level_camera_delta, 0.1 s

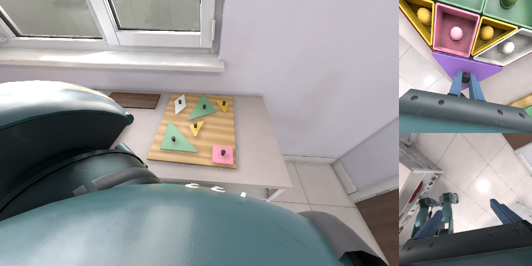R 461 215 -127, 0 100 0, 77 0 -64, 110. L -446 450 323, -1 100 0, 84 1 55, 16. Base. Head 40 50. Camera 525, 0 77 64, 100 0 0

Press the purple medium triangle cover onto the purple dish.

R500500500 L500503499500500500484 B500500500
